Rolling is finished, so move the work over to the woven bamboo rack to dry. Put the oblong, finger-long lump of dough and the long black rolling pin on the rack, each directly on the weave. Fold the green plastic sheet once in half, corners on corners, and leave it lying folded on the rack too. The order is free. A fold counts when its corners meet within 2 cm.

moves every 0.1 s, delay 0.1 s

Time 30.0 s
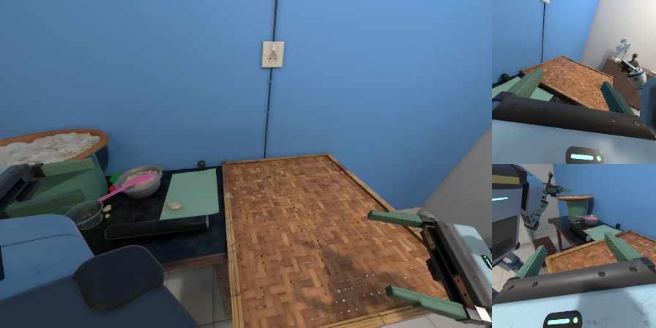C533 R554571291405507530529480594110e594609211 L426552313585508552553496415110e385612243

hold
R500499500
R500497500e502495499 L500501500e503499499
R500493500e504491497 Le505498497
R500491500e504488497 Le507497496
R500488500e503486498 Le509496495
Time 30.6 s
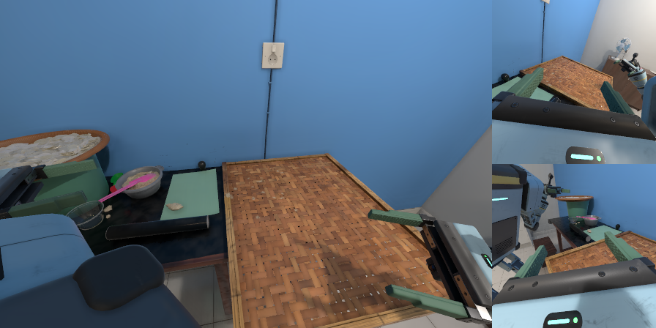C533 R554571291405507530529480594110e595608211 L426553313585508552553496415110e386613243

R500485500e502483498 Le511495494
R500484500e502481497 Le512494493
R500483500e502479497 L500501500e513493493
R500481500e501477498 Le515491493
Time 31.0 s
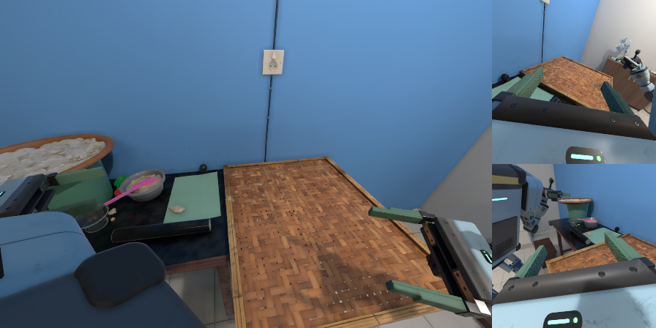C533 R555570293405507530529480594110e598607211 L427560314585507552553496415110e392618242

R500479500501500500500e501476498 Le516490492
R500479500e501476498 Le516489492
R500479500e500475498 L500501501e515489493
R500479500e500475498 Le515488493
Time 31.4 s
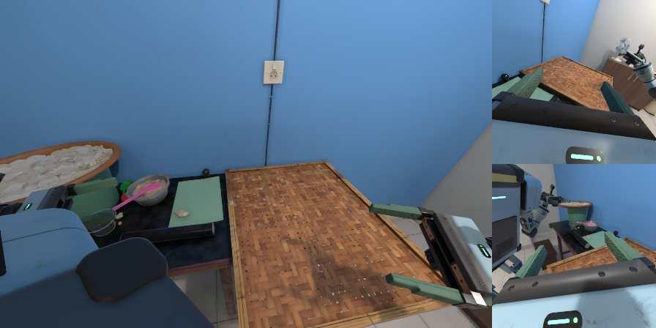C533 R557571295405507530528479594110e600606213 L429569317585507552552496415110e400623241

R500480500e499475497 L499500500e515487493
R500482500e498475496 Le516486493
R500484500e498477496 Le514487494
R500486500e499480497 L500500500e511489495
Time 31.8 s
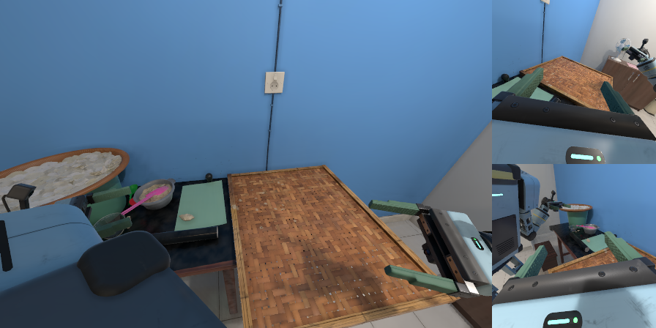C533 R560572299405507530528479594110e602605215 L432580321585507552552496415110e410628242

R500490500e499484497 Le509491496
R500491500e499487498 L500499500e507492498
R500495500499500500500e499491499 L500499500e504495498
R500498500e500495499 Le502497499
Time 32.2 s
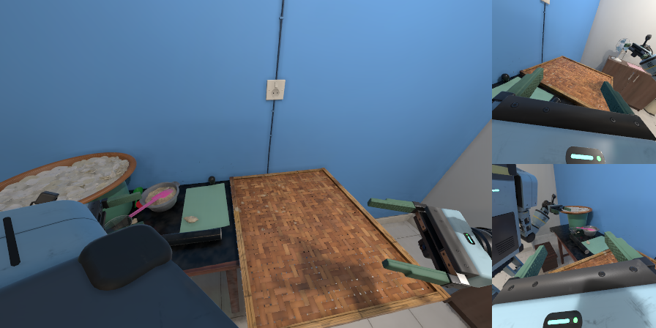C533 R562574302405507530529479594110e604605217 L434587324585507552552496415110e417631243

R500500500
hold
hold
hold
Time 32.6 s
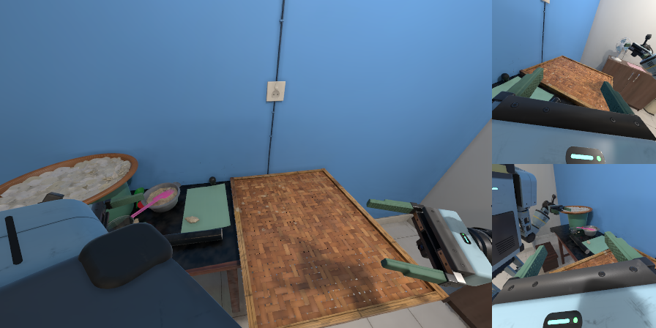C533 R562575302405507530528481594110e604605217 L434588324585508552552496415110e418631243

hold
L499507504499501505497
L498517508497503509493
L497524511496505513500
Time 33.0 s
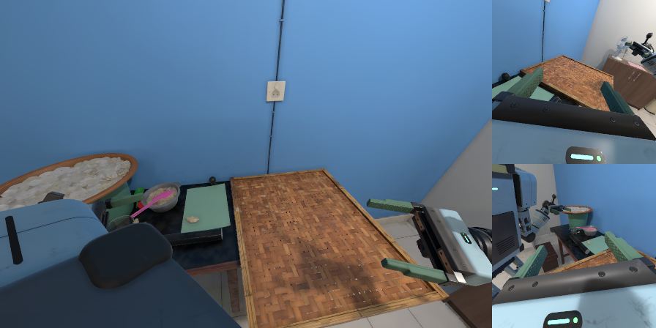C533 R562575302405507530528480594110e604605217 L434588325585509552552496415110e417631244

L496528513495506516495
L495530514494506517500
L495531514495506517496
L495531513495506516500
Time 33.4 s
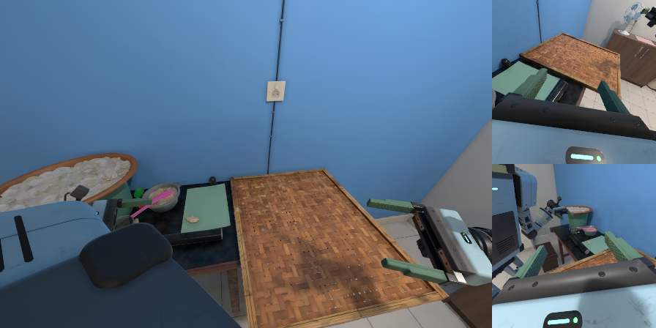C533 R562575302405507530528480594110e604605217 L432601330584533542544501410098e407627248

L495530513495505516495e483492515
L494530514495505517500
L494529514495506517496e476485514
L494529514494506517500
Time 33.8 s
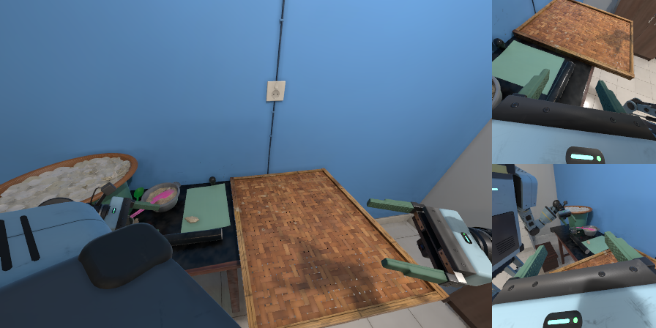C533 R562575302405507530528480594110e604605217 L430614336577556531535504407089e399623254

L493530514495506517496
L493529513495505517500
L493529513495505517495
L493528514495506517500
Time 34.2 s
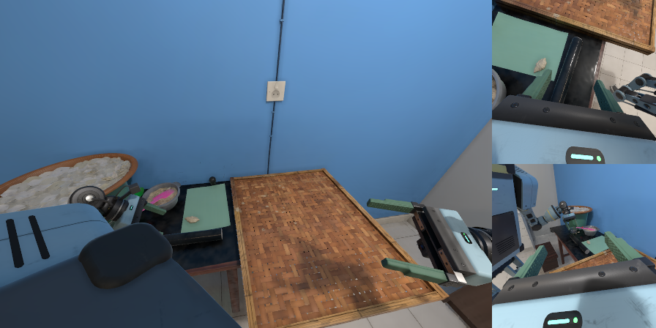C533 R562575302405507530528480594110e604605217 L427628342562576519525503403081e390617262

L493526513495506516500
L494521510496504513500
L495515507498503509500
L498507504
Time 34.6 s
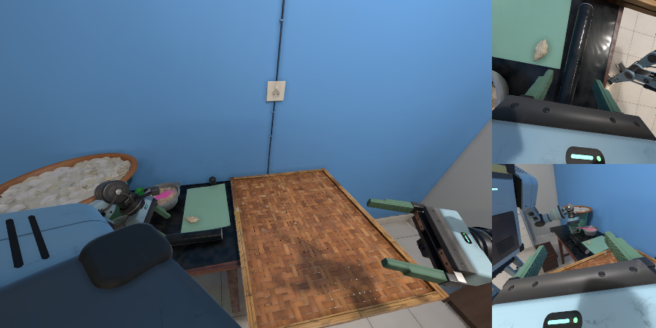C533 R562575302405507530528480594110e604605217 L424639348544590508516501401076e385611271

L500502501500500501503
L500500500
hold
L500499500500500500495
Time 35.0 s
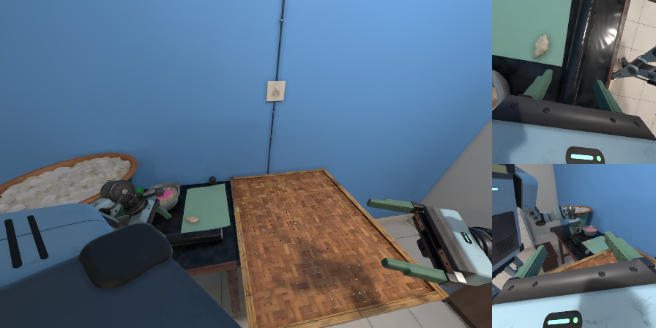C533 R562575302405507530528480594110e604605217 L423642349540591507515501401079e384610273

hold
hold
hold
L507512501500501500500e506506500
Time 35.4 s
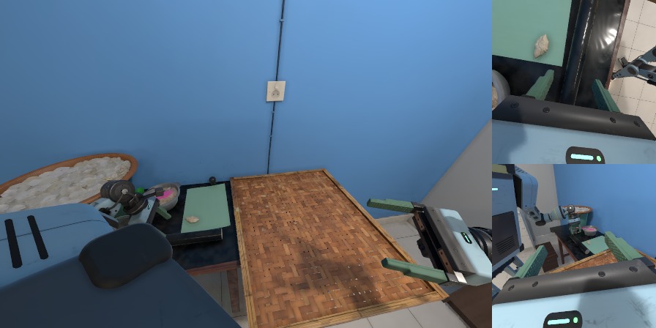C533 R562575302405507530528480594110e604605217 L423641349540591507515500401074e384610273

L514524501
L516530501
L517532502500501500503
L515530502
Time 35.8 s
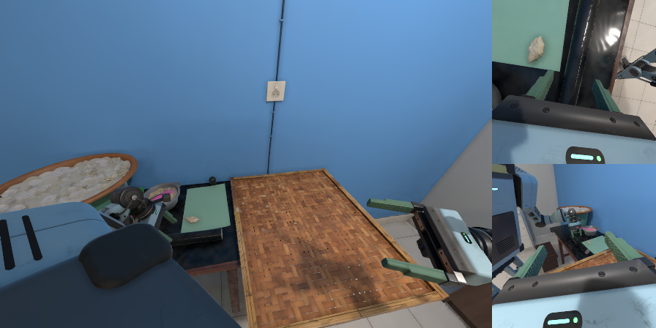C533 R562575302405507530528480594110e604605217 L428650349540591506514500401074e387613273

L513526501500500500497e511510500
L510522501
L508519501
L505511501
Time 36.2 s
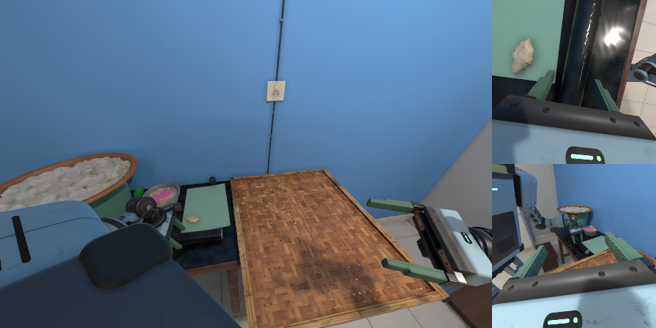C533 R562575302405507530528480594110e604605217 L434662350540591505513500401072e392617273

hold
hold
L500500500500500500460
L500500500500500500460
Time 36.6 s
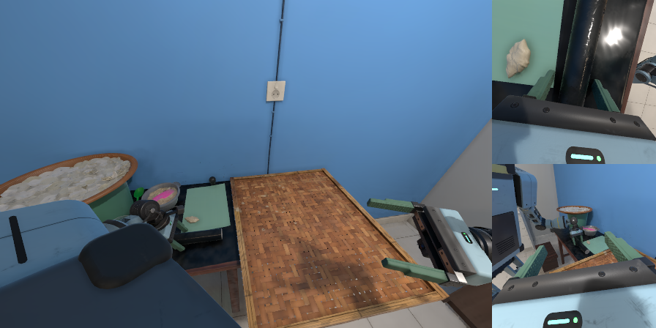C533 R562575302405507530528480594110e604604217 L436665350540591505513500401072e393618273

L500500500500500500460
L500500500500500500460
L500500500500500500490
L500500500500500500490
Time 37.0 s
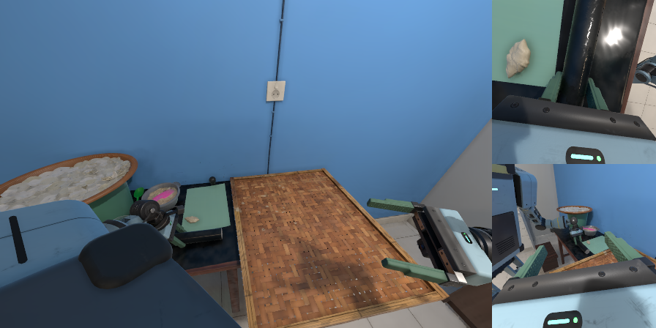C533 R562575302405507530528480594110e604604217 L436665350540591505513500401044e393618273

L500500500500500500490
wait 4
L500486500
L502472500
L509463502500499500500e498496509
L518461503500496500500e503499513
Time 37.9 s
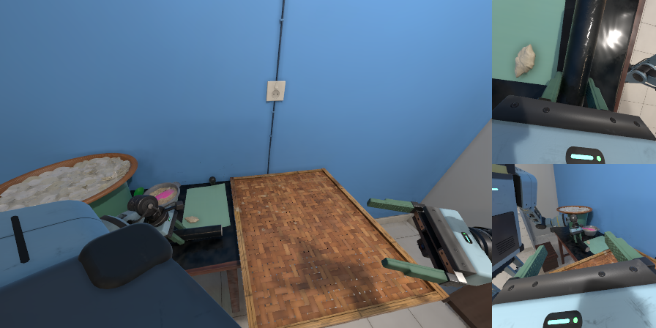C533 R562575302405507530528480594110e604604217 L436657350540591506514500401044e391616274

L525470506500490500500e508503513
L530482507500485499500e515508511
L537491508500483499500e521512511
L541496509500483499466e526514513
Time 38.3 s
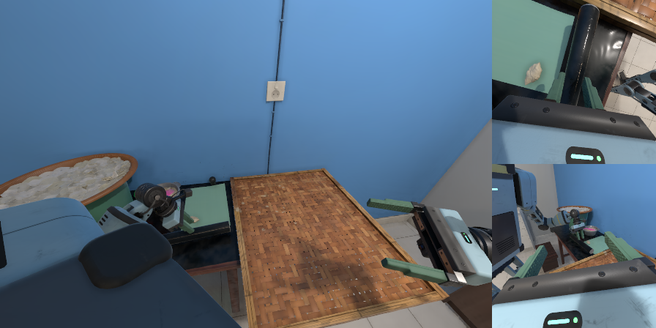C533 R562575302405507530528480594110e604605217 L446646352539591511528500404034e395618279

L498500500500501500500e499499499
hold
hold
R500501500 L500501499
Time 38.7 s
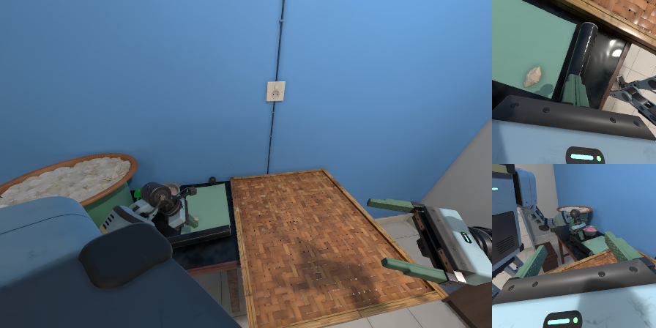C533 R563575303405507530528480594110e604605217 L450645354538591514534500406000e397619280

hold
L500500500500500500540
L493502498500501500540
L485504496500503500540
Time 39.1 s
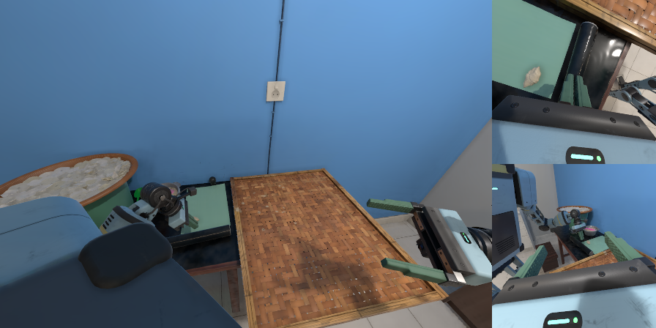C533 R562575303405507530528480594110e604605217 L450646354538591514533500406005e397619280

L480505494500505500540
L478505493500505500540
L479505493500504500500
L482504494500504500500
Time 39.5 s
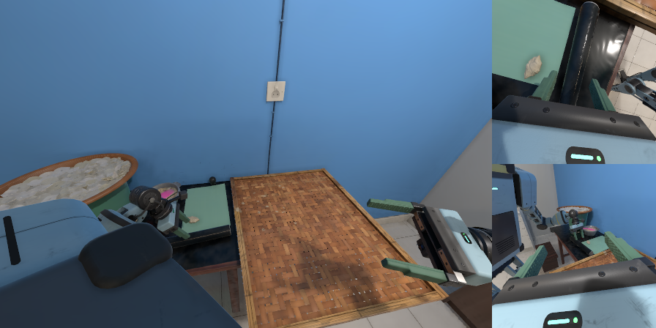C533 R563575302405507530528480594110e604605217 L441648351539591511527500404070e393617276

L489503497
L496501499500501500500
hold
L500500500
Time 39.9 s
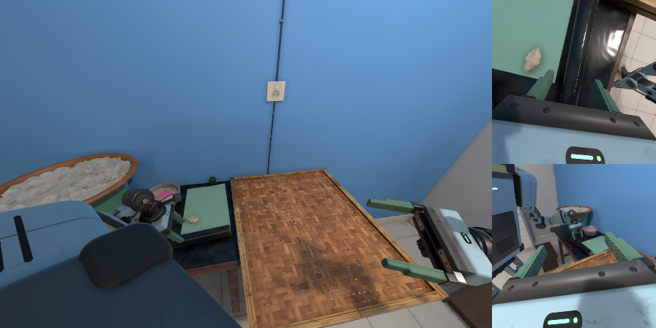C533 R563575302405507530528480594110e604605217 L437649349540591510524500403074e390616273

L500500500500500500503
L504509501
L509520502e509508500
L511525503e511510500
L511526503499499500503e510508500
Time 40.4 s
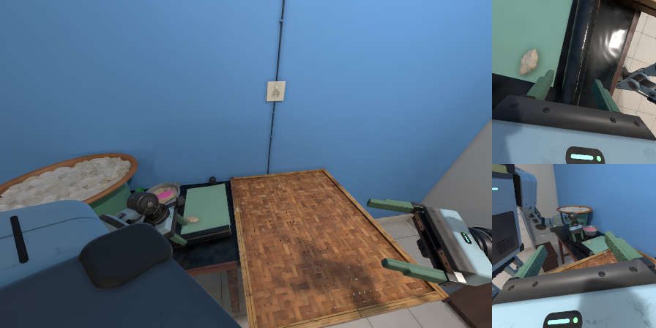C533 R563575302405507530528480594110e604605217 L439653350540591510523500403074e392617273

L511524502500500500496e510506501
L510522502e509506500
L506515501
hold
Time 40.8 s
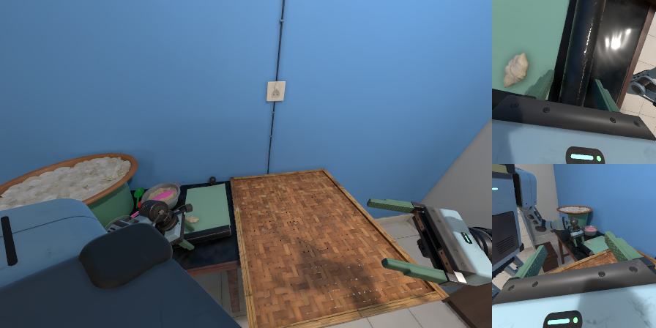C533 R563575302405507530528480594110e604604217 L444665351540591509523500403073e396621273

hold
L500500500500500500460
L500500500500500500460
L500500500500500500460
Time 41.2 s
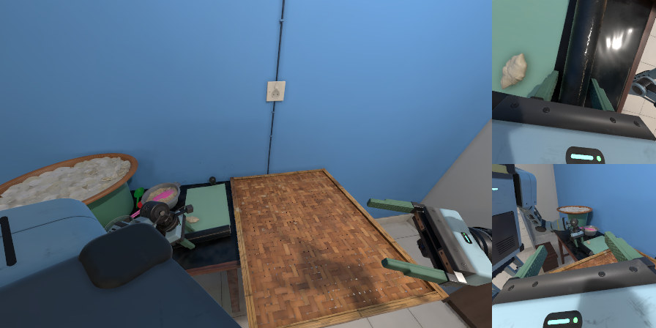C533 R563575302405507530528480594110e604605217 L444665351540591509524500403051e397621273

L500500500500500500490
L500500500500500500490
L500500500500500500490
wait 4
L500486500
L501471500500499500500
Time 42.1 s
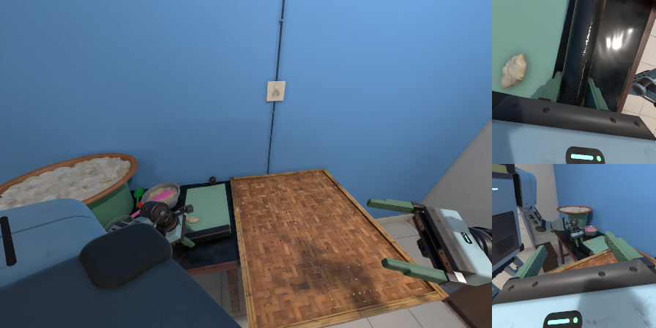C533 R563575302405507530528480594110e604605217 L444665351540591509524500403044e397621273

L508461502500498500500e498496511
L515460503499496500500e503499516
L525469506500491500500e511503516
L532483507500485500500e519509513
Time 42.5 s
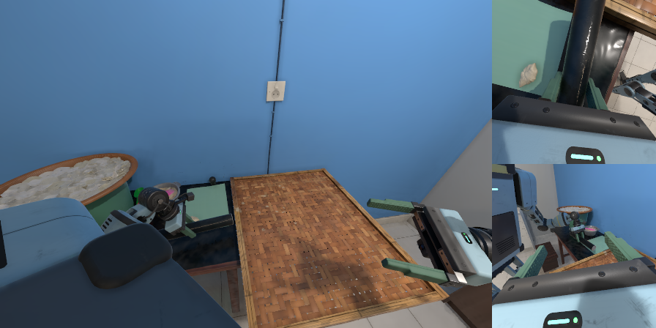C533 R562575302405507530528480594110e604604217 L449648352538592512529500404044e396619278

R500500500 L538492509500483499500e526512513
L542496510500483499500e531513514
L544496510500482499500e533511515
L543497509500482499500e526505519
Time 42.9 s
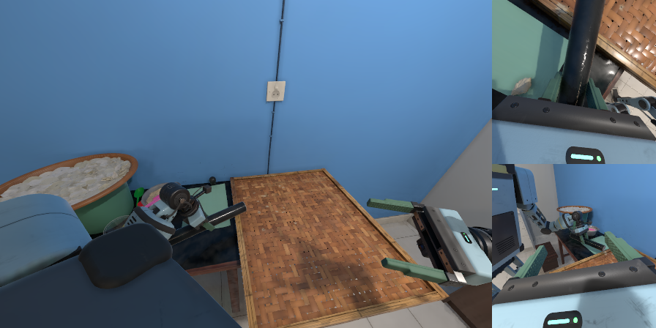C533 R562575302405507530528480594110e604605217 L464645356535592520550500413044e407624284

L543498509500482500500e520500523
L543498510500482500500e518495528
L544498510500482499500e518492530
L543500509500483499500e520490530
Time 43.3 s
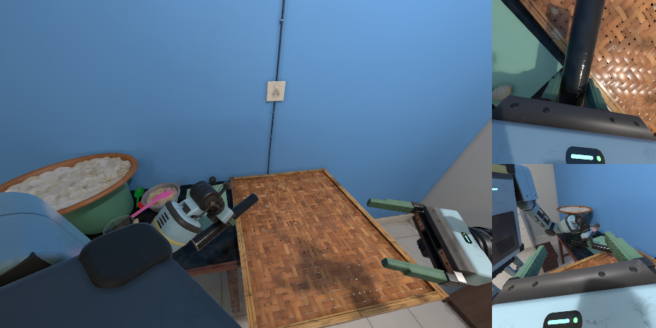C533 R562575302405507530528480594110e604605217 L485645361526592530575500433044e418624295

L542500509500483499500e525489530
L542500509500482499500e529488529
L542501508500482499500e533487528
L542502508500482499500e536485526
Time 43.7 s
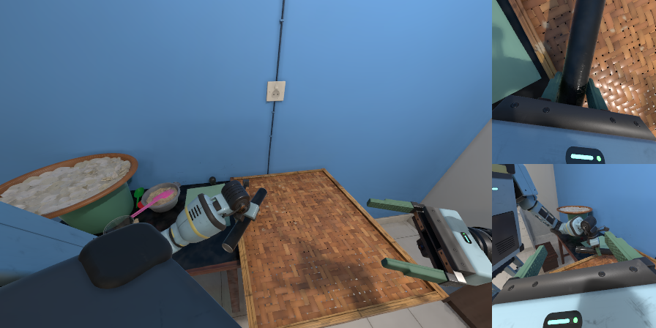C533 R562575302405507530528480594110e604605217 L504645365517592536590500457044e429620308

L542502509500482499500e539483524
L542502509500482499500e542480522
L542503508499482500500e544478520
L542503508499483500500e547476516
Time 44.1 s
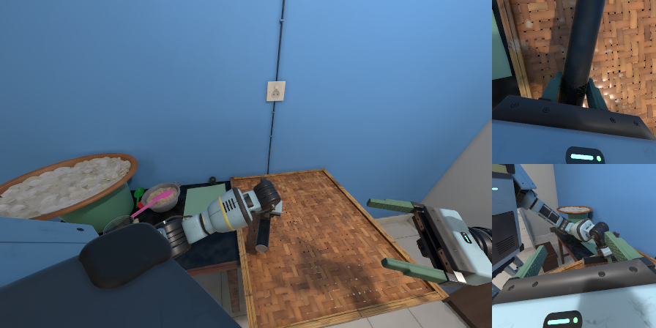C533 R562575302405507530528480594110e604605217 L523646369507592540599500483044e446612319

L542503508500483499500e549473512
L541503507500483499500e550471507
L534509506500486499500e545474502
L525515504500490499500e535480498
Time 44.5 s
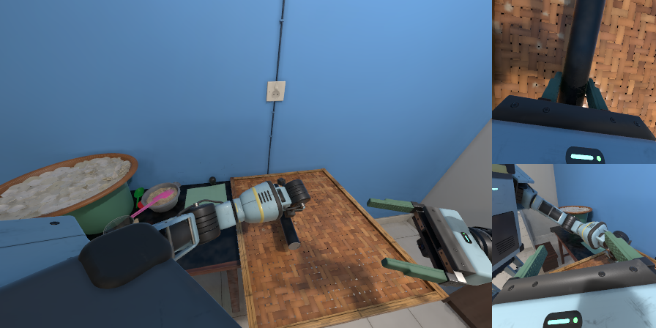C533 R562575302405507530528480594110e604604217 L541648373496592540600500510044e468600324

L513521502500494499500e522488498
L504526500e510495499
L500522499e504499500
L500514499500501500520e503499499
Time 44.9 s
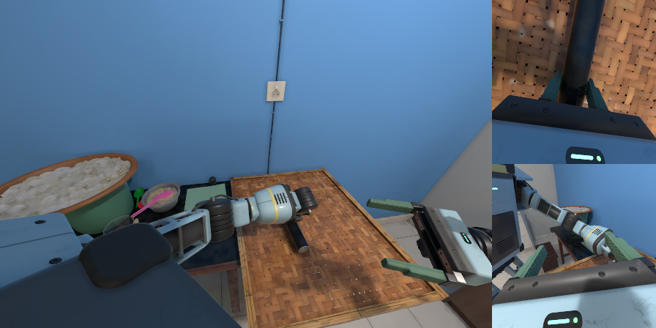C533 R562575302405507530528480594110e604605217 L546657374493591540598500518044e479594323

Le502500500
L500502499
hold
hold
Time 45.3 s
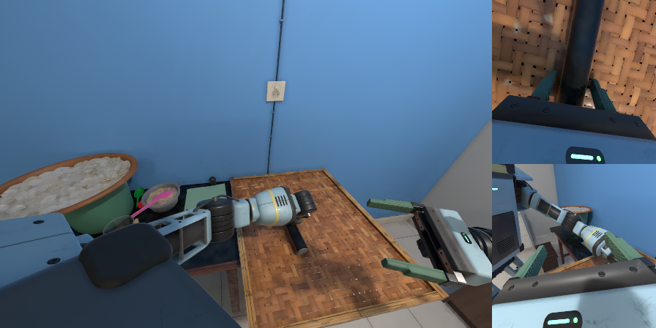C533 R562575302405507530528480594110e604605217 L546661374493591540599500517064e480594323

hold
L501488495e495493507
L501476489e490489513
L495468486499502500500e481490515
L486468486499504500500
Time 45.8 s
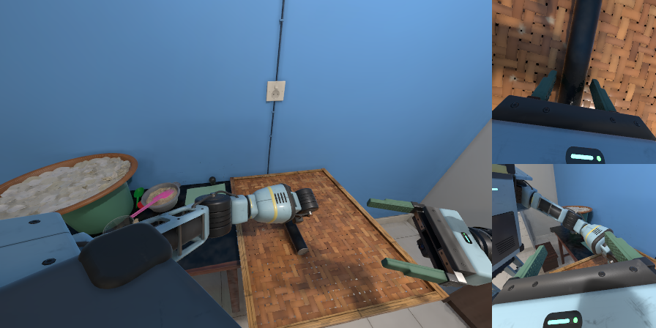C533 R562575302405507530528480594110e604604217 L546655371494591540599500517064e477591326

L478476492499509501500
L472488497498515502503
L467496501498518502500
L463499503498518502496
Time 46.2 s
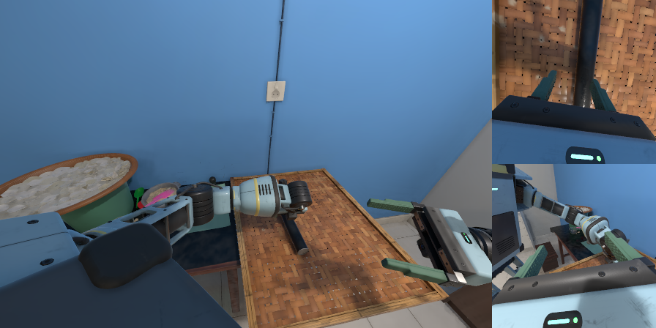C533 R563575302405507530528480594110e604605217 L538645368498592540600501503067e463590333

L462500504498517502500
L463500504499517501500
L462501503499517501500
L462501503498517501500
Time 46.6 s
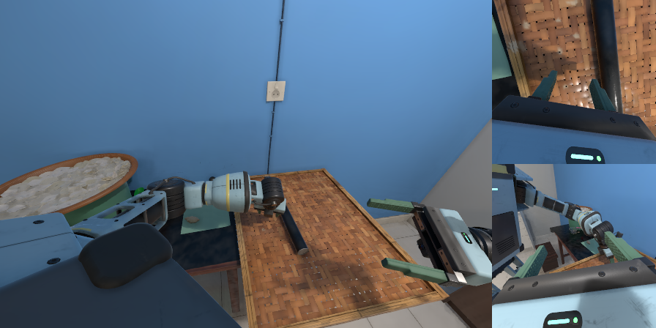C533 R562575302405507530528480594110e604605217 L524645369505593537598503479063e442588336

L462500504498517502500
L462500504499518502503
L463500503499518501500
L462500503498517501496
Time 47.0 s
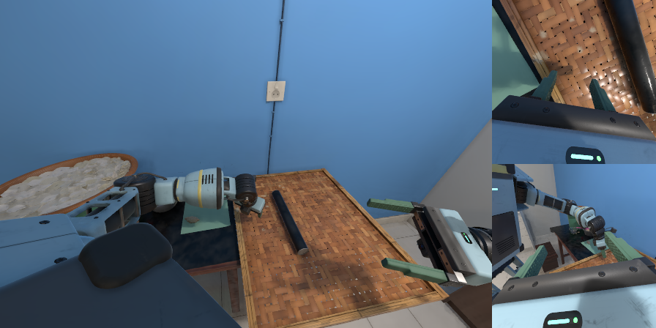C533 R562575302405507530528480594110e604605217 L504645371514594532587504450064e422583335

L462500503498517502500
L462500504499517502500
L462500503499517501500
L462500503498517501500
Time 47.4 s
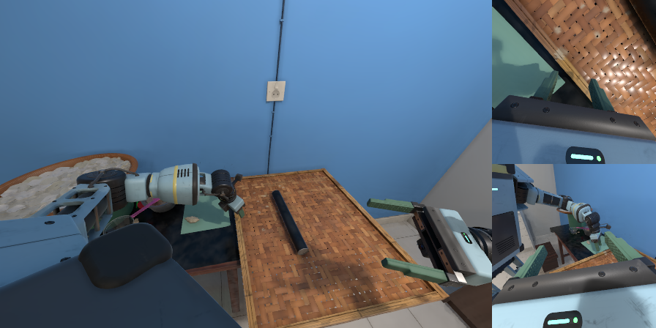C533 R562575302405507530528480594110e604605217 L488645372519595526570505429060e406577331

L461500503498518501500
L461500503499518502500
L461500503499517502503
L462500503499517501500
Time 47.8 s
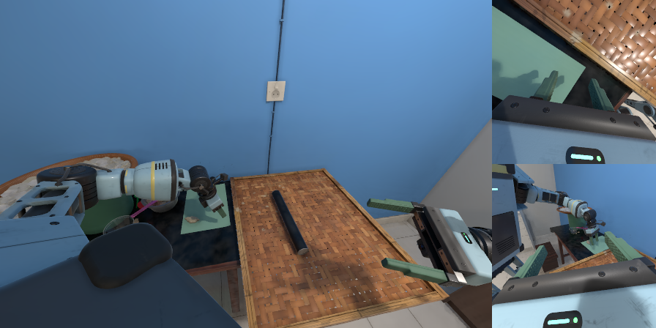C533 R562575302405507530528480594110e604605217 L470645373523596517549504413060e394569325

L461501504499518502495
L461501503499518502500
L461500503498518502500
L460500503498518502500
